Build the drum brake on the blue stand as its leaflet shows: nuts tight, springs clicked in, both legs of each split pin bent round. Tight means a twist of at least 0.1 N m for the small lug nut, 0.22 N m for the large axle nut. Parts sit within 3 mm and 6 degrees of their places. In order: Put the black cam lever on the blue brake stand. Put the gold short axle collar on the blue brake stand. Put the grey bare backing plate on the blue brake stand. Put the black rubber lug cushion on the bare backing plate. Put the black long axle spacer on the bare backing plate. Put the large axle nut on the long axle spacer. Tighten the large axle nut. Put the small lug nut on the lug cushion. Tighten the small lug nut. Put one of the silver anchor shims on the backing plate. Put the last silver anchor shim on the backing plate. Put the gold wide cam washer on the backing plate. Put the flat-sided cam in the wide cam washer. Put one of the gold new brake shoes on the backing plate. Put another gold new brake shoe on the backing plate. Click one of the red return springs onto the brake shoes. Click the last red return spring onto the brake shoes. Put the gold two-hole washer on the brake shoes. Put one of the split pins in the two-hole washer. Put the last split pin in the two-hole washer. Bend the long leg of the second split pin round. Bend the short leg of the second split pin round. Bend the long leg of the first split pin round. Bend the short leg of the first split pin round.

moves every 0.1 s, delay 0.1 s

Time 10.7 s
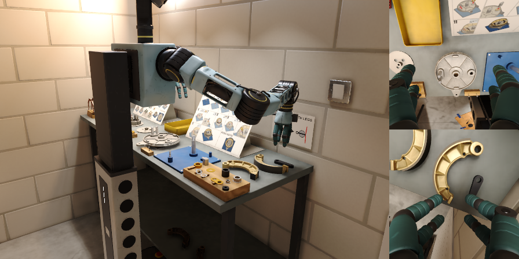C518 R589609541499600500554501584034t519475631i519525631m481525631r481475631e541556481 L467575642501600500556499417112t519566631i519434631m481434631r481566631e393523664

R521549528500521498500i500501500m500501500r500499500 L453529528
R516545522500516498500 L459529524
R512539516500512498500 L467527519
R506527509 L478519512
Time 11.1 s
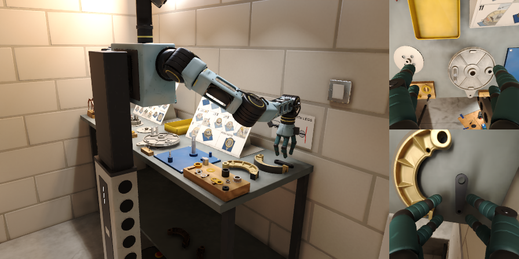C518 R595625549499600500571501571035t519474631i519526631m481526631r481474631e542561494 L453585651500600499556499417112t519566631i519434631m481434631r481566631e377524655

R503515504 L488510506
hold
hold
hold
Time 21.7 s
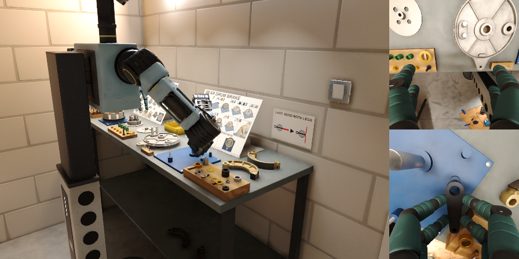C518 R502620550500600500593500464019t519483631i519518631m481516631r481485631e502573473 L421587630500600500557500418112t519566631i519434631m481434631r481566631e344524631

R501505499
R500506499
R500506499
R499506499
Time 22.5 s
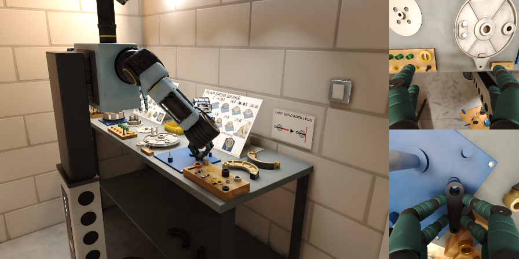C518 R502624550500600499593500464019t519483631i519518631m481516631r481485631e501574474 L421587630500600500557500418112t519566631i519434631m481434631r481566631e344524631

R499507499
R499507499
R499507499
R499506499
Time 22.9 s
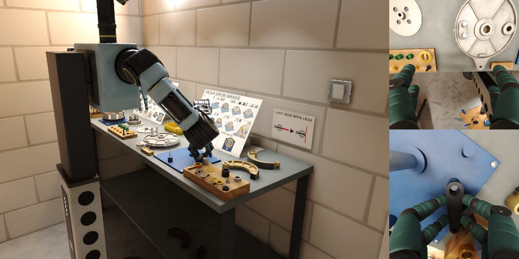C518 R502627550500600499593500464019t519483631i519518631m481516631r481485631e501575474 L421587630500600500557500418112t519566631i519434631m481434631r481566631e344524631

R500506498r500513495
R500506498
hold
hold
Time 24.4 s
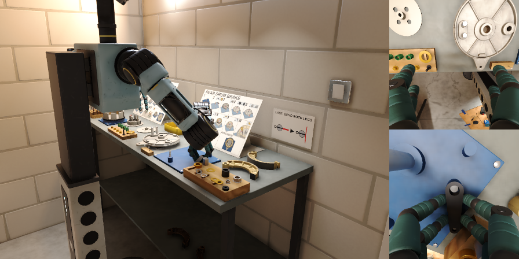C518 R502628550500600499593500464025t519480631i519521631m481519631r481482631e500575474 L421587630500600500557500418112t519566631i519434631m481434631r481566631e344524631

R500500499t500494500r500493500
Rt500497500i500502500
Rt500499500
R500498499
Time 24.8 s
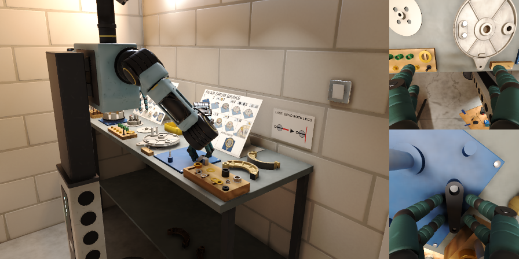C518 R502628550500600499593500464032t519476631i519525631m481524631r481476631e500575474 L421587630500600500557500418112t519566631i519434631m481434631r481566631e344524631

R500494499
R500487499
R499476499
R499466495499500500500
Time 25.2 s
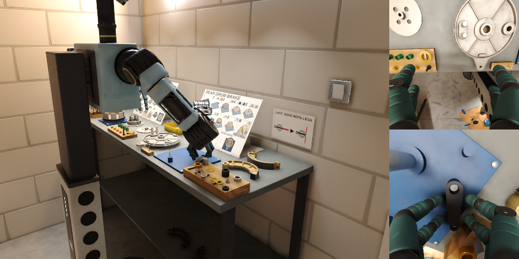C518 R502624550500600500593500464032t519476631i519525631m481524631r481476631e501574474 L421587630500600500557500418112t519566631i519434631m481434631r481566631e344524631

R497460486496501501500
R495462474493502503500e514484492
R493471460488504505500e520475483
R491483448485504507500e523467476
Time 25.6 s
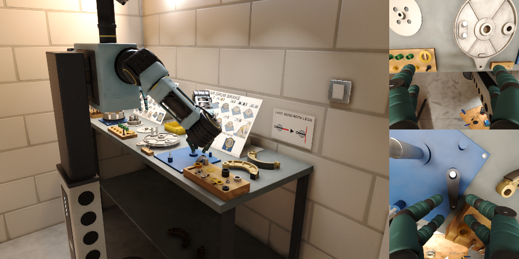C518 R501613544498600494593500462032t519476631i519524631m481524631r481476631e504570471 L420587631500600500557500418112t519566631i519434631m481434631r481566631e344524631

R491494442483505508500e522464472
R491503443483505508500e518465472
R492512451486505507500e511473477
R494517463489504505500
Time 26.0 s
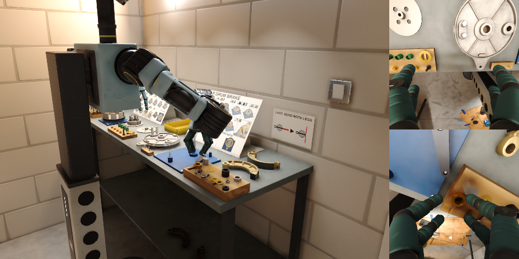C518 R498614525489597477590500457032t519476631i519524631m481524631r481476631e510560462 L421587630500600500557500418112t519566631i519434631m481434631r481566631e344524631

R496514477
hold
hold
hold
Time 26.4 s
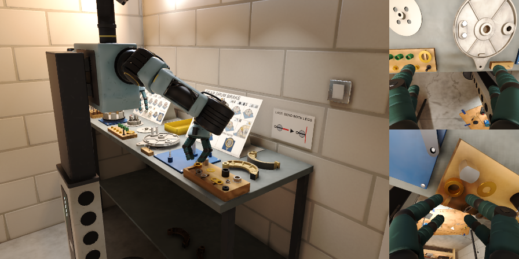C518 R497617521487595473590500456032t519476631i519524631m481524631r481476631e510558460 L421587630500600500557500418112t519566631i519434631m481434631r481566631e344524631

hold
R500501499t500494500i500505500m500506500r500494500
R500502499
R500504500
R500506500r500498500
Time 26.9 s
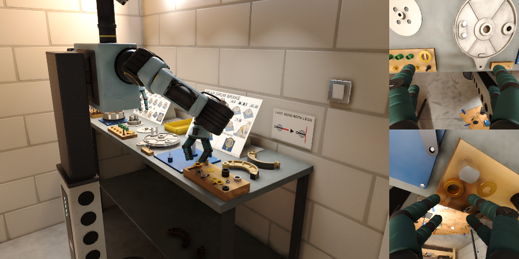C518 R497617521487595473590500456042t519471631i519529631m481529631r481471631e510558460 L421587630500600500557500418112t519566631i519434631m481434631r481566631e344524631

R500507500
R500507499
R500506499
R500506499
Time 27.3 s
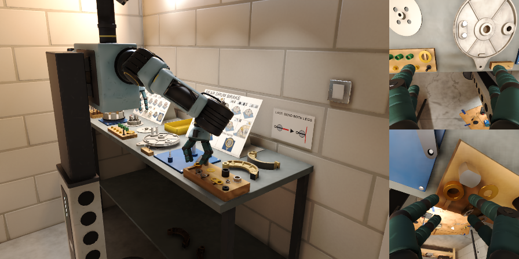C518 R498619521487595473590500456043t519470631i519529631m481530631r481471631e510559460 L421587630500600500557500418112t519566631i519434631m481434631r481566631e344524631

R499506499
R499507499
R499507499
R500507499500500500500
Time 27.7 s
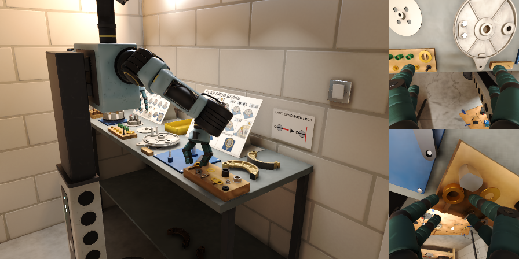C518 R497622521487595472590500456043t519470631i519529631m481530631r481471631e510560460 L421587630500600500557500418112t519566631i519434631m481434631r481566631e344524631

R500507499
R500506499
R500506499
R500499499
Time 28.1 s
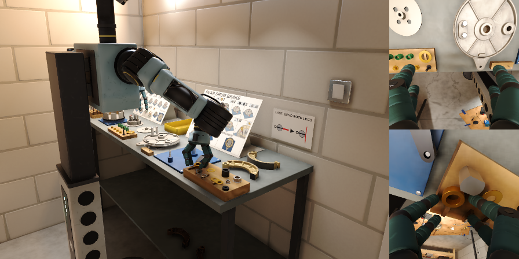C518 R497623521487595472590499456043t519470631i519529630m481530631r481471631e509560461 L420587630500600500557500418112t519566631i519434631m481434631r481566631e344524631

R500499499
hold
hold
Ri500501501
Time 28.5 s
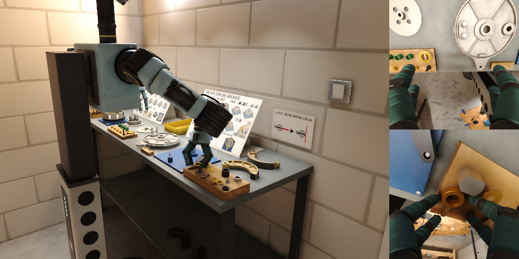C518 R498623521487595472590500456042t519470631i519529631m481530631r481471631e509560460 L421587630500600500557500418112t519566631i519434631m481434631r481566631e344524632

hold
hold
R499499499
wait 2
Rt500506500i500495500m500494500r500506500
Rt500510500i500494500m500490500r500510500
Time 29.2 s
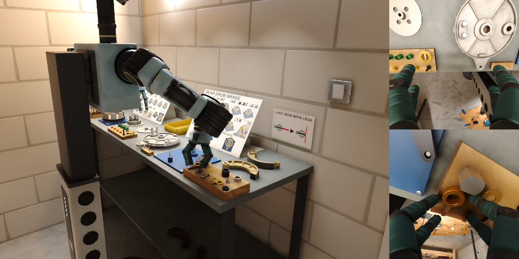C518 R497623521487595472590500456042t519471631i519529632m481529631r481471631e509560460 L421587630500600500557500418112t519566631i519434631m481434631r481566631e344524631

Rt500505500m500495500r500505500
Rt500505500i500494499m500495500r500505500
Rt500501500i500497499m500498500r500502500
Rt500505499i500491498m500492498r500508498
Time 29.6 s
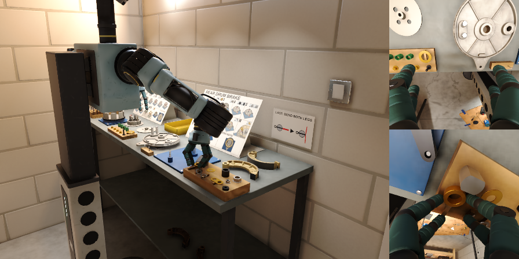C518 R497623521487595472590500456030t519478631i519524631m481522631r481479631e509560460 L421587630500600500557500418112t519566631i519434631m481434631r481566631e344524631

Rt500509497i500485496m500487496r500513496
Rt500511496i500483494m500485494r500515494
Rm500490496r500510496
Rt500511497i500483494r500506498
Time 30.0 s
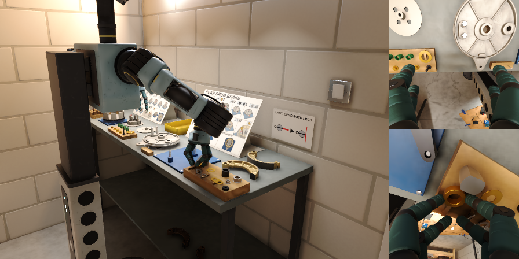C518 R497623521487595472590500456027t519479630i519523631m481508626r481492626e509560460 L421587630500600500557500418112t519566631i519434631m481434631r481566631e344524631

Rt500510497i500484495m500499500r500501500
Rt500509498i500485496m500501501r500499501
Rt500508498i500487496m500502501r500498501
Rm500502501r500497501
Rt500507498i500489497m500503501r500497501
Rt500506499m500503502r500496502
Ri500490498
hold
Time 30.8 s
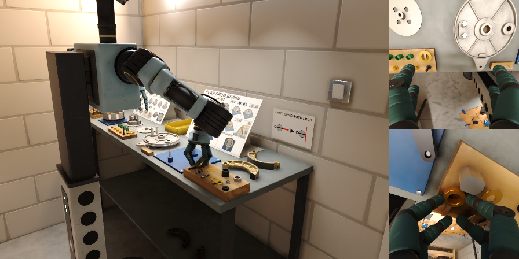C518 R497623521487595472590500456028t519479631i519523631m481511628r481489628e509560460 L421587630500600500557500418112t519566631i519434631m481434631r481566631e344524631

Rm500501500
Rt500505499i500492498m500502501r500498501
Rt500504499i500493498m500504501r500497501
Rt500503499i500494498m500504501r500496501
Ri500495499m500504501r500496501
R499493499
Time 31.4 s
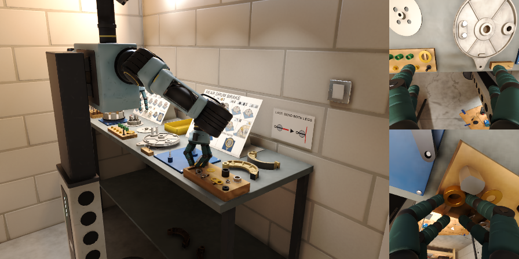C518 R497623521487595472590500456029t519479631i519523631m481516630r481484630e509560460 L421587630500600500557500418112t519566631i519434631m481434631r481566631e344524631

R499481499t500505499i500492498m500499500r500501500
R499469502t500507498i500489497m500496498r500504498
R499462506500499500500m500495498r500505498e510487507
R498462516500497500500m500497499r500503499e515483519
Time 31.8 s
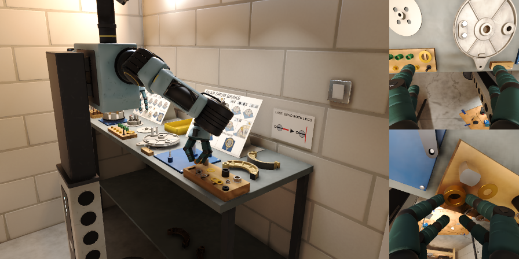C518 R497613522487595473590500457028t519479631i519523631m481513629r481487629e511558461 L421587630500600500557500418112t519566631i519434631m481434631r481566631e344524631

R497466530500495500500t500506498i500490497m500499500e519481536
R495472544500493500500e520480551
R495476553499491500500t500505499i500491498m500501501r500499501e519476562
R494478559500490500500e515471568
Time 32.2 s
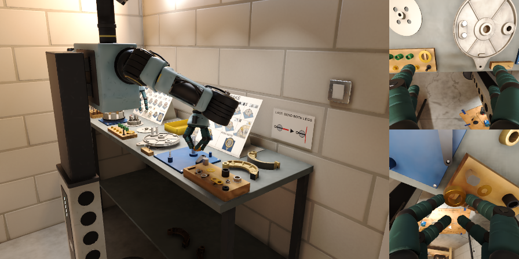C518 R496605533489595472593500462028t519479631i519523631m481513629r481488629e517552474 L421587630500600500557500418112t519566631i519434631m481434631r481566631e344524632

R494479562500489500500m500501500r500499500e510465570
R494481563501489500500t500505499i500492498m500501500r500499500e501472569
R494483562501490500500t500504499i500493498m500502500r500498500e494473568
R494488558501490500500e489478560
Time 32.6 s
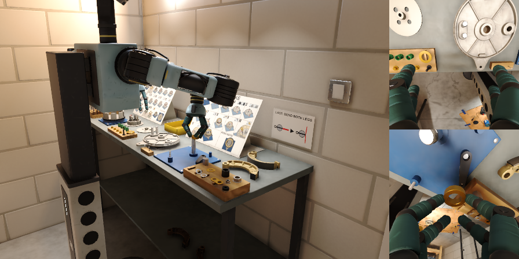C518 R495599556492595469597500475028t519479631i519523632m481514629r481486629e518543496 L421587631500600500557500418112t519566631i519434631m481434631r481566631e344524631

R494495551501491500500e486483551
R496500538e486492538
Rt500505499i500491498m500499500r500501500
R499501508t500506498i500490497m500498499r500502499
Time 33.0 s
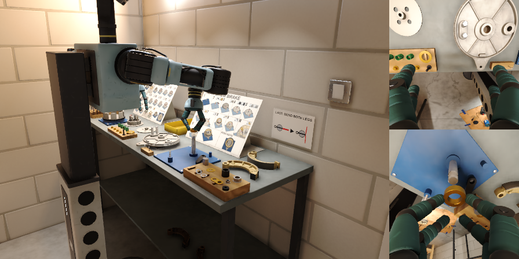C518 R493598568494595469598500481028t519479631i519523631m481515629r481485629e514538510 L420587631500600500557500418112t519566631i519434631m481434631r481566631e344524631

R499500501502499500500
hold
Rm500499500r500501500
R500501499t500507498i500489497m500498500r500502500
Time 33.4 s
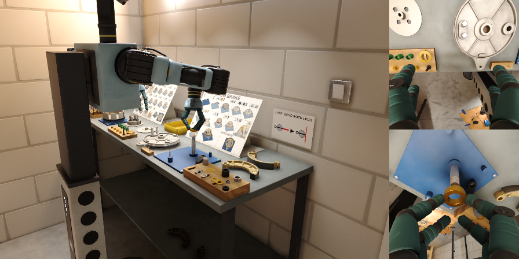C518 R493598568495595470598500482028t519479631i519523631m481514629r481487629e514538511 L421587630500600500557500418112t519566631i519434631m481434631r481566631e344524631

R500506499499500500500i500488497m500497500r500503500
R500512498
R500515498498500500500t500506498i500489497m500499500r500501500
R500516498i500491497m500502500r500498500
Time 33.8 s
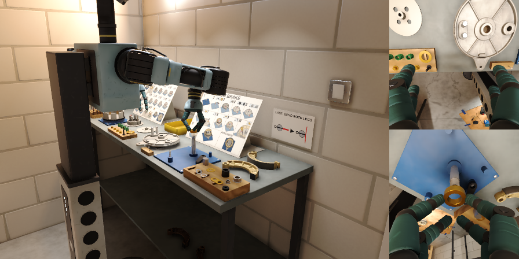C518 R493601568495595469598500482028t519479631i519523631m481511629r481489629e514540511 L420587631500600500557500418112t519566631i519434631m481434631r481566631e344524631

R500515498t500504499i500492498m500504501r500496501
R500515499i500493498m500504501r500496501
R499517499i500492498m500502501r500498501
R499521499t500506499i500490498m500499500r500501500
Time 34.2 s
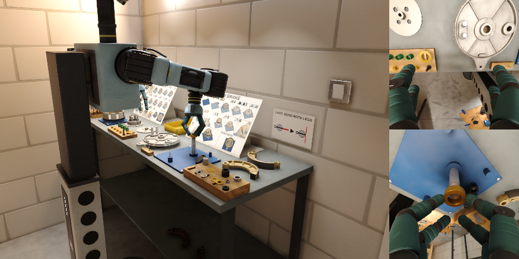C518 R493607568495594468598500482028t519479631i519523631m481515630r481486630e512542512 L420587630500600500557500418112t519566631i519434631m481434631r481566631e344524631

R499524498i500489497m500498499r500502499
R500525498
R500526498i500491498
R500526499t500505499i500492498m500501501r500498501
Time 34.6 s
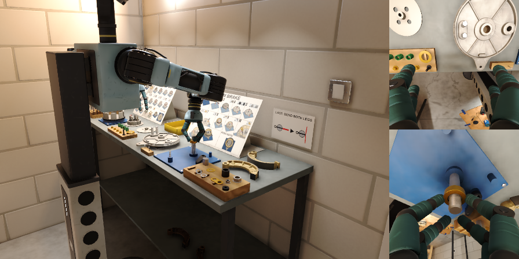C518 R493616568494594468598500482028t519479631i519523631m481513629r481488629e511546512 L421587630500600500557500418112t519566631i519434631m481434631r481566631e344524631

R500526499501500500500t500504499i500493498m500503501
R500525499i500494498r500497501
R500522498m500503501r500497501
R500518498t500503499i500495499
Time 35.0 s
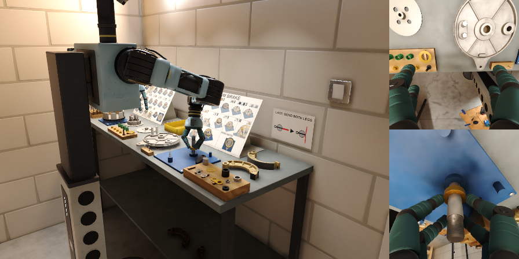C518 R493623568494595468598500482028t519479631i519524631m481515630r481485630e509550513 L420587630500600500557500418112t519566631i519434631m481434631r481566631e344524631

R499512498t500504499i500494499m500501500r500499500
Ri500493499
Ri500492498m500499499r500501499
R500500499t500505499i500491498m500498500r500502500
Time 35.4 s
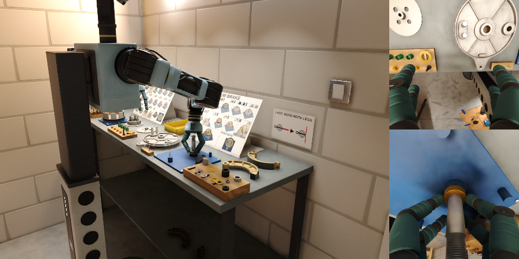C518 R493626568494595468598500482028t519479631i519523632m481515630r481485630e508551513 L420587630500600500557500418112t519566631i519434631m481434631r481566631e344524631

Rt500505498r500502499
hold
Rt500503499i500495499 L503502498500505500500t500488500i500512500m500512500r500488500
Rt500500501i500501500m500501500r500499501 L509507496500513500500
Rt500498501i500502500m500503500r500496501 L516513494500523500500t500489500i500511500m500511500r500489500
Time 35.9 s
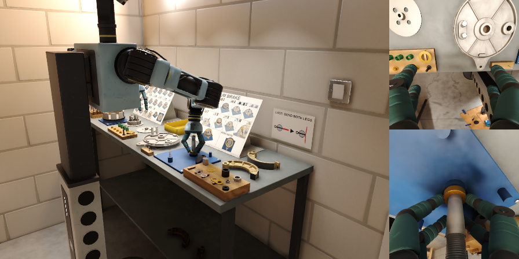C518 R493626568494595468598500482030t519478632i519524632m481515630r481486629e508551513 L422588630500600500550500414095t519555631i519444631m481444631r481556631e345524632

Rt500496500i500504500m500506500r500494501 L523519492500533500500t500489499i500511499m500511499r500490499
Rt500492500i500507500m500510501r500489501 L527522491500539500500t500489500i500511500m500511500r500489500
Rt500494500i500505500m500510501r500490501 L529524490500543500500t500489500i500511500m500511500r500489500
Ri500501500m500508501r500492501 L530525490500544499500t500488500i500512500m500512500r500488500
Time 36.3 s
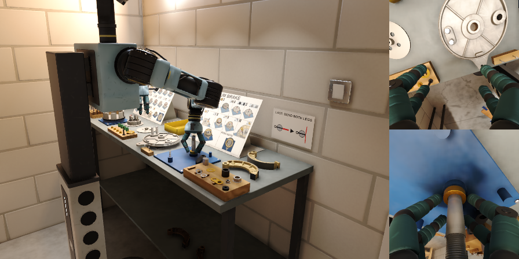C518 R493626568494595468598500482042t519471632i519530632m481524631r481476631e508551513 L430595628499600500511500401070t519542631i519456631m481456631r481544631e355526638

Rt500500499 L530526490500544499500t500488500i500511500m500511500r500489500
R499496499i500499499m500503500r500497500 L530526490500544499500t500488500i500511500m500511500r500489500
R500491499m500502500r500498500e503493501 L530527490500544499500t500488500i500512500m500512500r500488500
R502483492501495501500 L530528490500544499500t500495500i500511500m500511500r500488500e539511510
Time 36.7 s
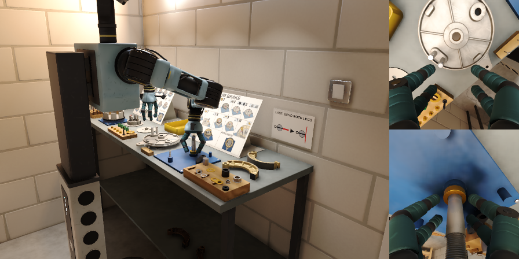C518 R493625568495595468598500482041t519472631i519529631m481528631r481472631e508551513 L440604625499600499463499407042t519527631i519469631m481469631r481531631e367530643

R505473481502486501500 L530529490500544499500t500496500i500505500m500505500r500495500e541510508
R508467466503475502500 L528529491500542499500
R512466454505465502500 L525528491501537499500t500494498i500507498m500507498r500494498
R514467446506459503500 L518523493500527499500t500499500i500501500m500501500r500499500
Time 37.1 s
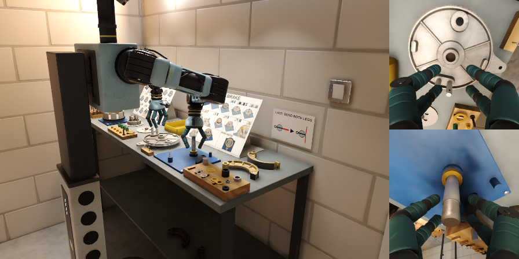C518 R496615559501596472600501509041t519472631i519529631m481528631r481472631e515545504 L449613623499600500426499432032t519523630i519475631m481475631r481525631e379533645

R515469442506456503500 L510515495501516499500t500496499i500507498m500507498r500493498
R515470441506455503500 Lt500502501i500500501m500500501r500500501
R516471441506454503500e511471426
R516472441505454503500 Li500498501m500498501r500502501
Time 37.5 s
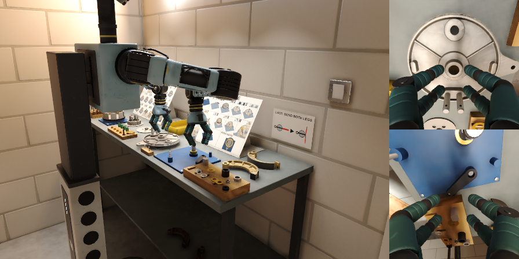C518 R502606541510598483583501555041t519472631i519529631m481528631r481472631e522537483 L451616622500600500420500440032t519524631i519476631m481476631r481524631e383535645

R516472440504454504500
R516472441503454505500
R516472441502454506500
R516472441501454507500
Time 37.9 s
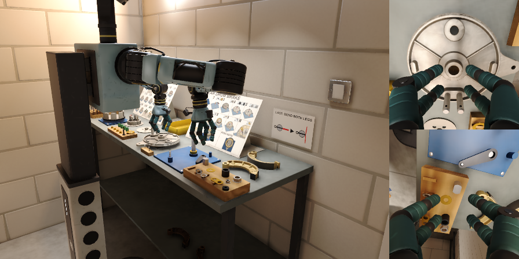C518 R507598525511599493552501586041t519472631i519529631m481528631r481472631e518529456 L451616622500600500420500440033t519525631i519476631m481476631r481525631e383535645

R516472442501454507500
R517473442500454507500
R517475442500454507500
R516480446500457507500
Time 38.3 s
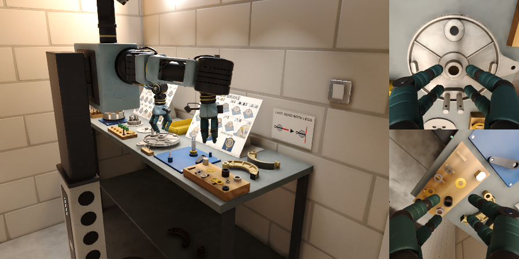C518 R512589507506600498504501600041t519472631i519529631m481528631r481472631e503525432 L451616622500600500420500440033t519525631i519476631m481476631r481525631e383535645

R514488452500462506500
R510494464500471505500
R506499477
hold
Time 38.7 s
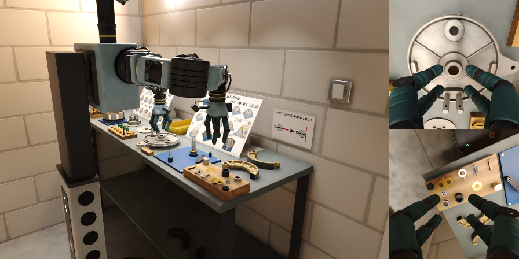C518 R516586494500600501468499595041t519472631i519529631m481528631r481472631e491525422 L451616622500600500420500440033t519525631i519476631m481476631r481525631e383535645

hold
hold
R499499500
hold
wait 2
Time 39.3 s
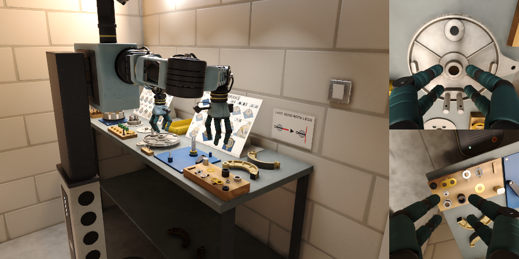C518 R516587493500600500467500594041t519472631i519529631m481528631r481472631e490525422 L451616622500600500420500440033t519525631i519476631m481476631r481525631e383535645

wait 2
R498499500 L500507500
L500515500
L500521500499501500500
L500522500
